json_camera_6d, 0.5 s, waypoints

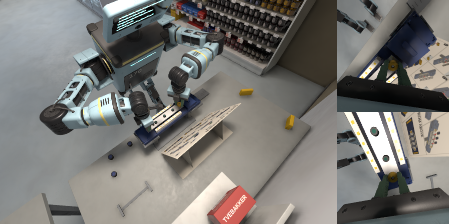R -108 76 799, 7 55 83, 54 68 -50, 24. L 61 -46 870, 7 56 82, 93 25 -26, 24. Base. Camera 887, -7 -56 -83
{"right": {"position": [-0.108, 0.076, 0.799], "rotation": [0.837, -0.485, 0.253, 0.542, 0.676, -0.499], "gripper": 0.024}, "left": {"position": [0.061, -0.046, 0.870], "rotation": [0.352, -0.787, 0.507, 0.933, 0.252, -0.256], "gripper": 0.024}, "base": [0.000, 0.000, 0.000]}

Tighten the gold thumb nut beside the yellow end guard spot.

{"right": {"position": [-0.108, 0.076, 0.799], "rotation": [0.141, -0.829, 0.541, 0.988, 0.081, -0.134], "gripper": 0.035}, "left": {"position": [0.061, -0.047, 0.869], "rotation": [-0.471, -0.711, 0.522, 0.879, -0.428, 0.209], "gripper": 0.035}, "base": [0.000, 0.000, 0.000]}
